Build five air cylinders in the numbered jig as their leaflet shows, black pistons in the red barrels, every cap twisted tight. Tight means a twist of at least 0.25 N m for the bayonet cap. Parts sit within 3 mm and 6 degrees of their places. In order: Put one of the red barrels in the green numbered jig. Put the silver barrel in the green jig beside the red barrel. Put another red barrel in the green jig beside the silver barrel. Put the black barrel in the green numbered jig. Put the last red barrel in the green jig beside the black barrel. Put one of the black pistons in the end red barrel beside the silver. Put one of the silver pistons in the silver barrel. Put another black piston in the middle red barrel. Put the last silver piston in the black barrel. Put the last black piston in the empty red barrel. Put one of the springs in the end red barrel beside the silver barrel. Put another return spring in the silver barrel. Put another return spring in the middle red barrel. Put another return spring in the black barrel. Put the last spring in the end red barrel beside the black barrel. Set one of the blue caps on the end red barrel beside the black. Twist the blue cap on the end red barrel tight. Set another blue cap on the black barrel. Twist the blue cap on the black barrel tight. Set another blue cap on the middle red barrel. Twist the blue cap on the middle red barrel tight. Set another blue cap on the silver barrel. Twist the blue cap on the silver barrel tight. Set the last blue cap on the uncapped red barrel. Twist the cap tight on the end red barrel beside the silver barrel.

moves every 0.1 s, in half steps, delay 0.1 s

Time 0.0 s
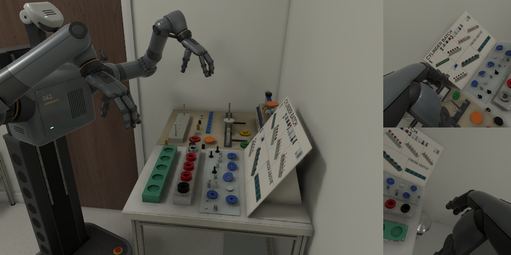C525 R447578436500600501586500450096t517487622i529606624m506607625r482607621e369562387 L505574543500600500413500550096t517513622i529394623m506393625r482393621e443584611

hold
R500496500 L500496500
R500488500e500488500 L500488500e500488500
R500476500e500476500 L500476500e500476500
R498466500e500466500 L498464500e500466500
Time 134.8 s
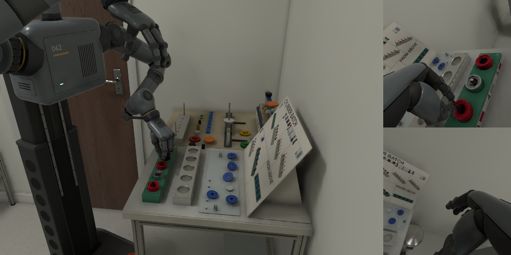C525 R469535428500600501588500453096t517487622i529606623m506607625r482607621e393519377 L471637481504600495427507568000t516465623i524442625m506456569r487459561e463571589

L500514500
L500514500
L500518500
L500516500
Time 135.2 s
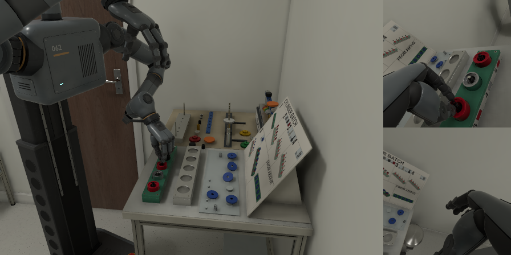C525 R469535429500600501588500453096t517487622i529606623m506607625r482607621e393519377 L471641481504600495427507568000t516465623i524442625m506456569r487459561e462573589

hold
hold
hold
L500498500t501497500i500503499
L500496500t500499500i500501500
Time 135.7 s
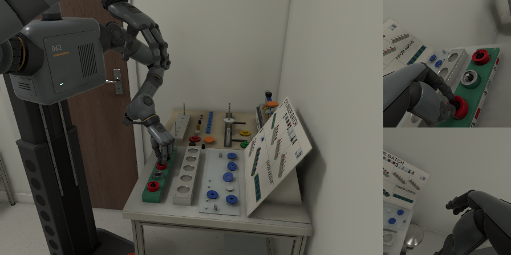C525 R469535429500600501588500453096t517487622i529606623m506607625r482607621e393519377 L471642481504600495427507568000t516465623i524442625m506456569r487459561e461574588

L500496500t500501500i500499500
L500494500t500502500i500498500
L500488500i500498500
L502480502t500503500i500497500
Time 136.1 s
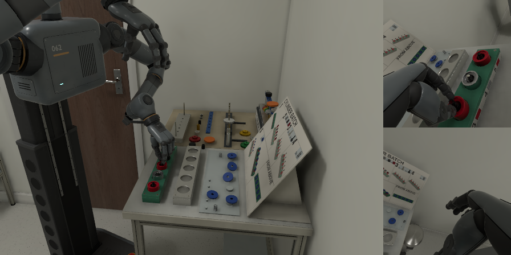C525 R469535429500600501588500453096t517487622i529606623m506607625r482607621e393519377 L471641481504600495427507568002t516467624i525441625m506456569r487459561e461574589

L514478508t500504500i500495500m500500502r500501502
L527480513m500500504r500501504
L547488524m500500505r500501504e513456516
L565496533t501501500r500500503
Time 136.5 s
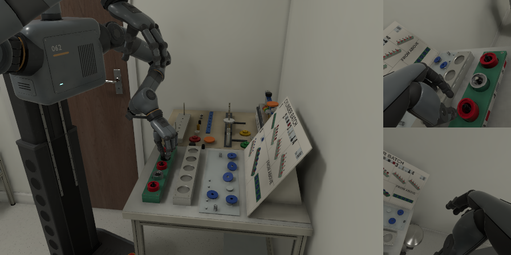C525 R469535428500600501588500453096t517487622i529606623m506607625r482607621e393519377 L475637484504600495427507568008t516471624i525436625m506457572r487460564e462570590

L580498538m500500502r500500502
L587500543i500501500
L589500545
L591498545
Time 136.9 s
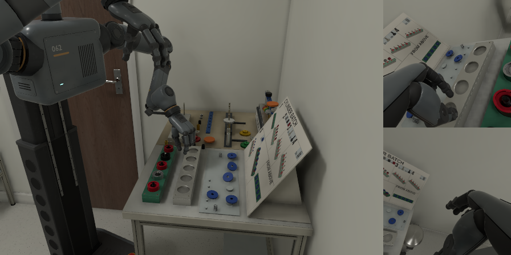C525 R469535429500600501588500453096t517487622i529606623m506607625r482607621e393519377 L493637492504600495427507568009t517471624i525436625m506457574r487460566e464558595

L591498545
L592500547e509462503
L592500547e510468498
L589502543e511480494
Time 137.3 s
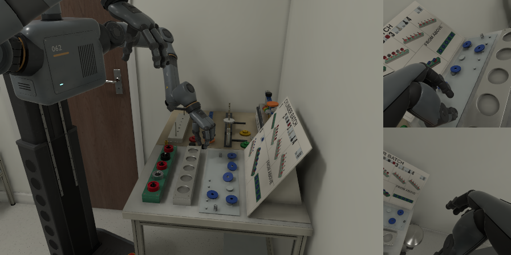C525 R469535429500600501588500453096t517487622i529606623m506607625r482607621e393519377 L513637503504600495427507568008t517471624i525436625m506457574r487460566e466549597

L576516537e512496490
L558530528
L538538518
L520536511
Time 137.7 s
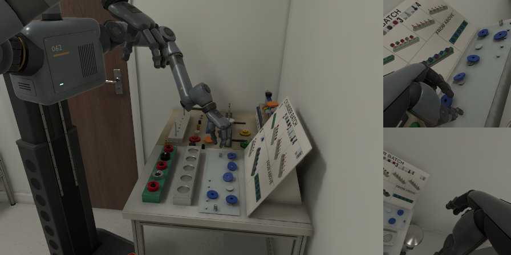C525 R469535429500600501588500453096t517487622i529606623m506607625r482607621e393519377 L529641510504600495427507568008t517471624i525436625m506457574r487460566e468547595

L507522505
hold
hold
hold
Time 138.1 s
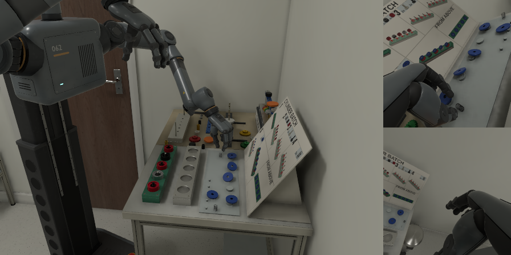C525 R469535429500600501588500453096t517487622i529606623m506607625r482607621e393519377 L530645511504600495427507568008t517471624i525436625m506457574r487460566e469551593

L500514498
L502526498500498498500
L502528498
L502522500
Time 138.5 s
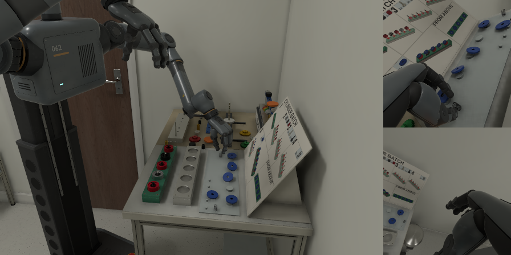C525 R469535428500600501588500453096t517487622i529606623m506607625r482607621e393519377 L530649511505600495427507568008t517471624i525436625m506457574r487460566e468554593

L500516498
L500510500
L500506500
hold
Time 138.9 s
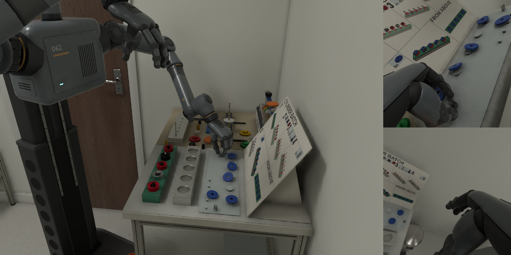C525 R469535429500600501588500453096t517487622i529606623m506607625r482607621e393519377 L530652510505600495427507568008t517471624i525436625m506457574r487460566e468558592

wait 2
Lt500494500i500507500
hold
Lt500494499i499508499
Lt500494499i499508499
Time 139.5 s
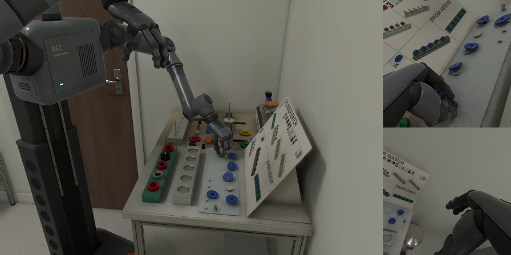C525 R469535429500600501588500453096t517487622i529606623m506607625r482607621e393519377 L530652510505600495427507568002t517467624i525441626m506457574r487460566e468558592

Lt500497499i499505498
Lt501495499i500505498m500500498r500500498
L498494500m500500497r500500497
L498482500m500500497
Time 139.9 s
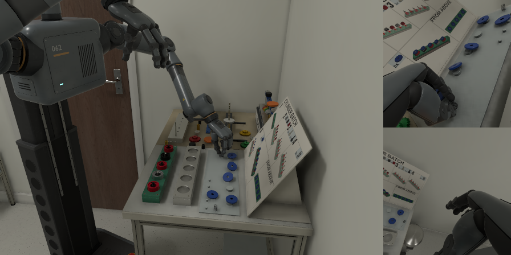C525 R469535429500600501588500453096t517487622i529606623m506607625r482607621e393519377 L530652510505600495427507568000t516467624i524444625m506457574r487460566e468558592

L498466500m500500497r500500498
L498452500
L485442497r500499498
L462438491
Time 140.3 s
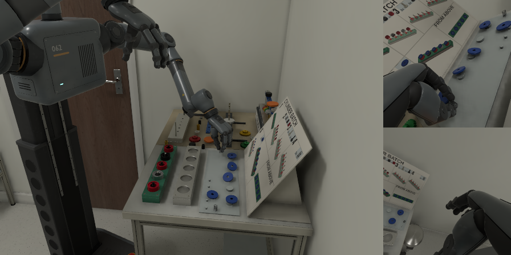C525 R469535429500600501588500453096t517487622i529606623m506607625r482607621e393519377 L530647511505600495427507567000t516466624i524443625m506456570r487460563e468552594

L434452485502500502500
L411478481
L398496478e482496515
L396500476
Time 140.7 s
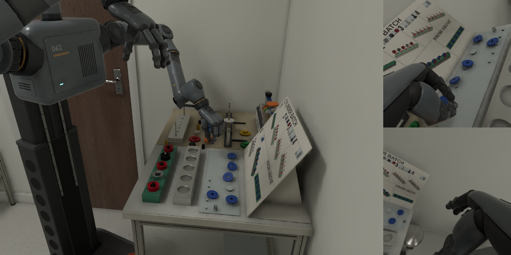C525 R469535428500600501588500453096t517487622i529606623m506607625r482607621e393519377 L517636508505600496427507567000t516466624i524443625m506457570r487459561e465545598

L396502476
L396502476
L403500479
L413500481
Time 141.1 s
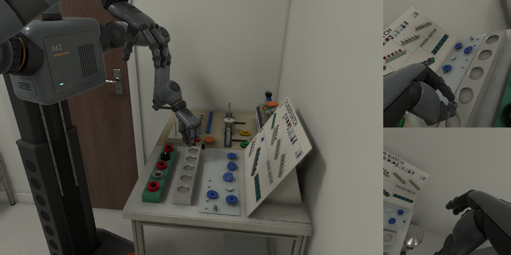C525 R469535429500600501588501453096t517487622i529606623m506607625r482607621e393519377 L494636502505600495426507567000t516466624i524443625m506457570r487459561e461548601

L428502482
L445502488
L466500492
hold
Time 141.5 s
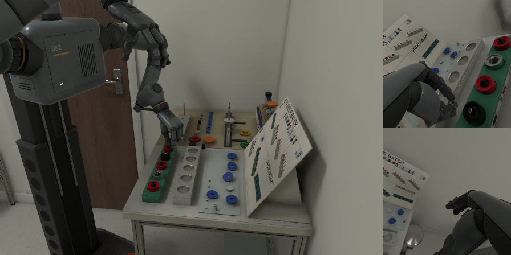C525 R469534429500600501588500453096t517487622i529606623m506607625r482607621e393519377 L478636499505600495426507567000t516466624i524443625m506457570r487459561e458555601

L498500500
hold
hold
L487506498
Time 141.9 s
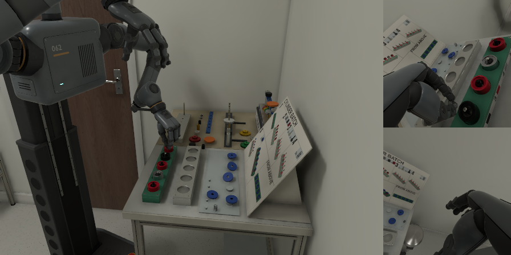C525 R469535429500600501588500453096t517487622i529606623m506607625r482607621e393519377 L476636498505600496427507568000t516466624i524443625m506457570r487459561e458555601

L479512496
L485516497
L496514499
L500514502
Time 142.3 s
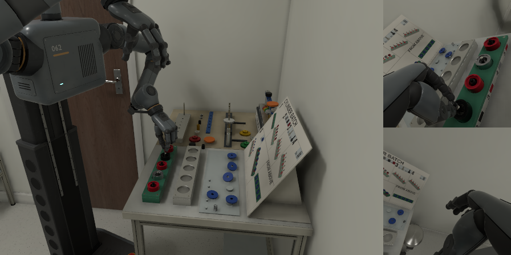C525 R469534429500600501588500453096t517487622i529606623m506607625r482607621e393519377 L473638498505600496427507568000t516466624i524443625m506457570r487459561e457558601

L500514500
L500516500
L500516500t503495499m500500499
L500510500
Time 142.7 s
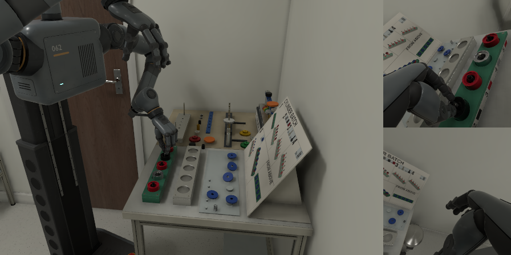C525 R469535429500600501588500453096t517487622i529606623m506607625r482607621e393519377 L473641498505600496427507568000t516466624i524443625m506457570r487459561e456560600

hold
hold
Lt501496499i500503499
L500498500t500499500i500501500
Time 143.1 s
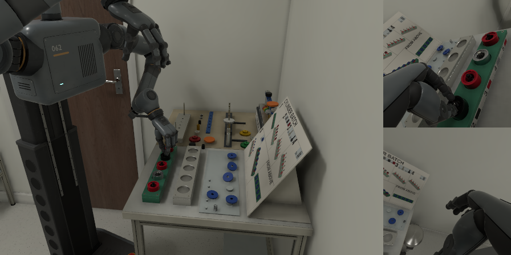C525 R469535429500600501588500453096t517487622i529606623m506607625r482607621e393519377 L473642498505600496427507568000t518466624i524443625m506457569r487459561e456561600

L500496500t500501500i500499500
L500494500t500502500i500499500
L500488500t500502500i500498500
L502480498t500502500i500498500e510484500
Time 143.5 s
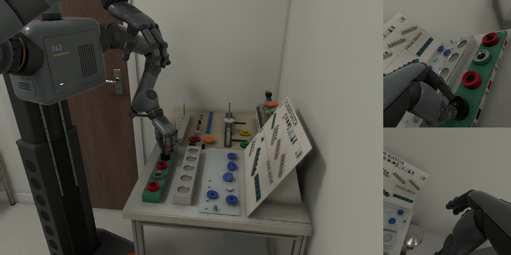C525 R469535429500600501588500453096t517487622i529606623m506607625r482607621e393519377 L473642498505600496427506568002t517468624i524442626m506457569r487459561e456561600

L508478486t500505500i501494500m500500501r500500501
L517480472t500503499m500500503r500501503
L530486452m500500504r500501504
L541494436m500500504
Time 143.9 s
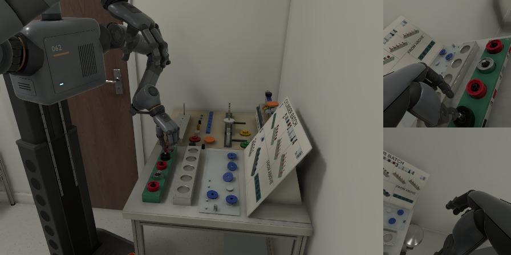C525 R469534429500600501588500453096t517487622i529606623m506607625r482607621e393519377 L475637495505600495427507568009t517472624i525437625m506457570r487459563e459560599

L549500422t499500500i500500499r500500502
L555500413m500500502e546544427
L557498409r500500501e546536419
L557498409e542530417
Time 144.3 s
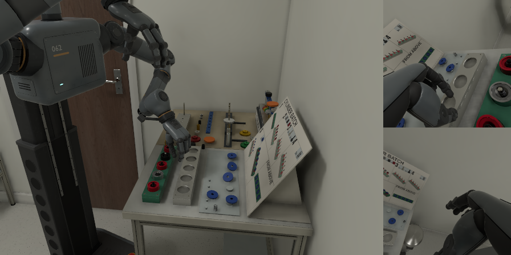C525 R469535429500600500588500453096t517487622i529606623m506607625r482607621e393519377 L486637478505600496427506568009t517472623i525436625m506457574r487460566e467570586

L557498409
L557498411
L559498410
L559498408e525506410
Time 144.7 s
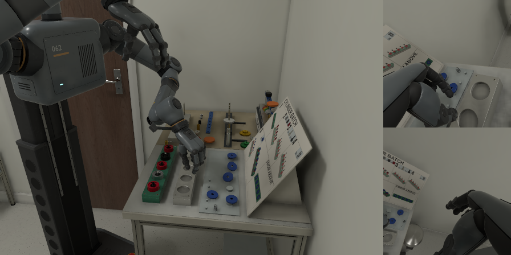C525 R469535428500600500588500453096t517487622i529606623m506607625r482607621e393519377 L499637458505600496427506568009t517472623i525436625m506457575r487460566e475576567

L559498408e522500409
L555502413e514498410
L547516424e504502420
L538528440498500498500
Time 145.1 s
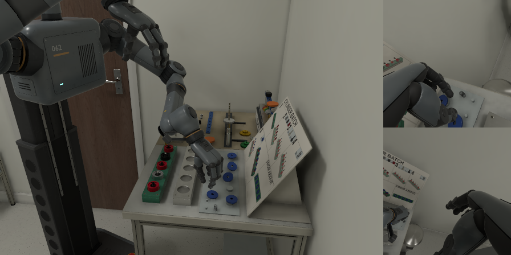C525 R469535428500600500588500453096t517487622i529606623m506607625r482607621e393519377 L513637436505600496427506568009t517472623i525436625m506457575r487460566e480576546

L526538463
L515538483
L505524495
hold
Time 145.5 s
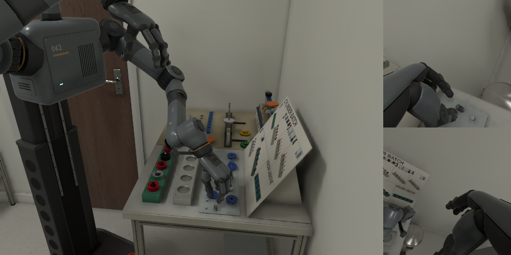C525 R469535428500600501588500453096t517487622i529606623m506607625r482607621e393519377 L517645428505600496427506568009t517472623i525436625m506457575r487460566e479578534

L500502502
hold
L500504502
L502514502
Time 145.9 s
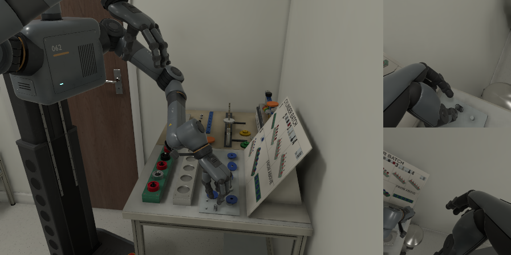C525 R469535429500600501588500453096t517487622i529606623m506607625r482607621e393519377 L517645428505600495427507568009t517472623i525436625m506457575r487460566e478579534

L502526502
L502526500
L502522500
L500516498
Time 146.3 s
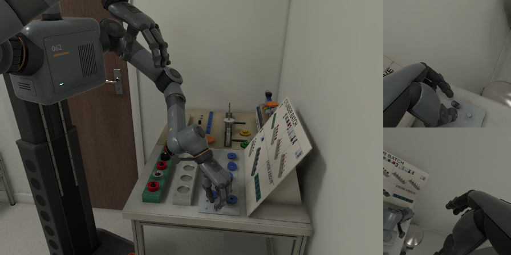C525 R469535429500600501588500453096t517487622i529606623m506607625r482607621e393519377 L518650428505600495427507568009t517472623i525436625m506457575r487460566e477580533

L500512500
hold
hold
hold
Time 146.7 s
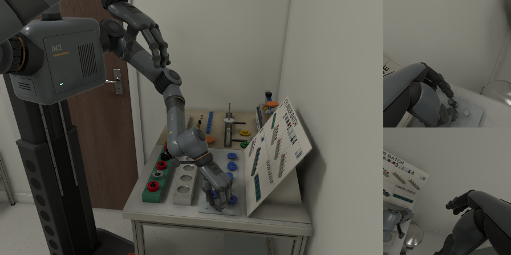C525 R469535428500600501588500453096t517487622i529606623m506607625r482607621e393519377 L518652428505600495427507568009t517472623i525436625m506457575r487460566e476581532

Lt500495500i499504500
hold
Lt500495500
Lt500496500i499504500
Lt500496500
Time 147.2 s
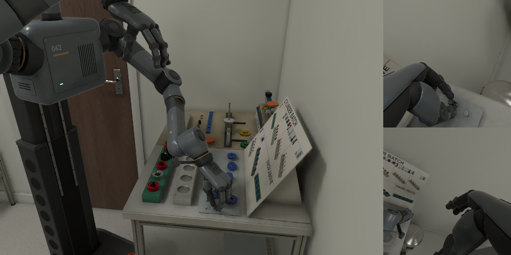C525 R469535428500600501588500453096t517487622i529606623m506607625r482607621e393519377 L518652428505600495427507568002t517467624i525440625m506457575r487460566e476581532

Lt500496500i499504500
Lt501498499i500502499
Lt501497499i500503499m500500498r500500498
Lt501495499i500505499m500500497r500500497
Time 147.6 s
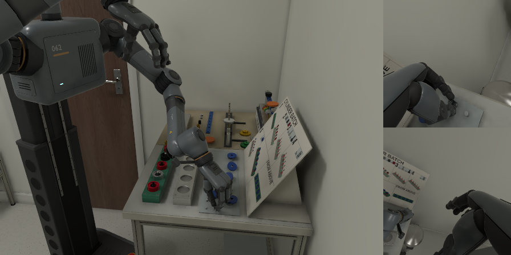C525 R469535428500600501588500453096t517487622i529606623m506607625r482607621e393519377 L518652428505600495427507568000t516465624i525441625m506457575r487460566e476581532

Lm500500497
L498494500m500500497r500500497
L498482500
L498468500
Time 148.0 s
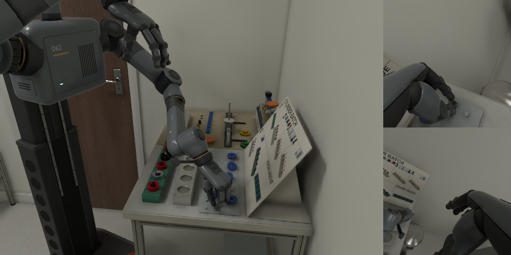C525 R469535428500600501588500453096t517487622i529606623m506607625r482607621e393519377 L518651428505600495427507568000t516465624i524442625m506457571r487460563e476581532

L500454500e519478513
L496444511500502502500
L487438529
L477448553500500500500
